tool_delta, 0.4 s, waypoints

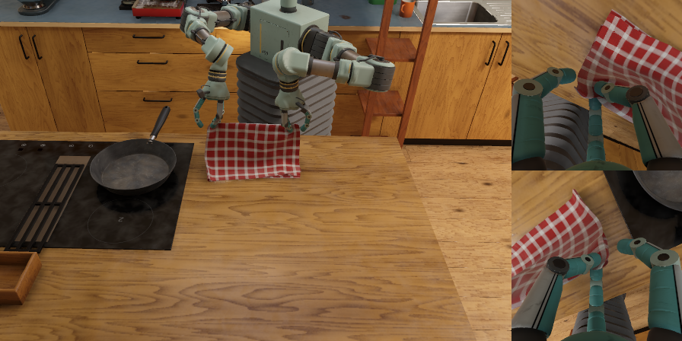R -141 841 1322, -12 94 -33, -53 22 82, 20, tips 0 -2 143, 33 19 147, -13 6 146. L 123 844 1307, 9 100 -1, -51 4 -86, 22, tips 0 5 144, 33 -19 147, -10 -8 146. Camera 980, 0 62 79, 100 -1 0

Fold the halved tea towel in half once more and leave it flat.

R467544522493495499486t500505497i500500500m514492492 L476464539500500500485t500493496i500500500m512510493
